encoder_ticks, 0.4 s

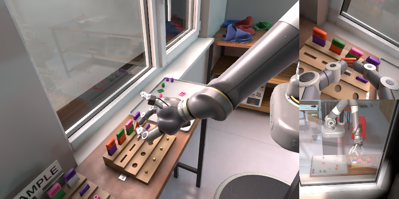R joints -95 32 -54 135 60 -24 69, 547 270 110, 83 1 -56, 22 -92 32, 9, tips 0 -16 176, 30 115 165, 0 17 178, -30 115 165. Torso joints 731. Camera 271 692 552, 40 -72 -56, -90 -44 -8
970,2409,1434,3582,2735,1775,2834,9,0,-16,176,30,115,165,0,17,178,-30,115,165,731

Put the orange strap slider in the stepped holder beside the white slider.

931,2496,1437,3523,2965,1777,2843,0,0,-14,175,30,118,162,0,13,176,-30,115,165,731
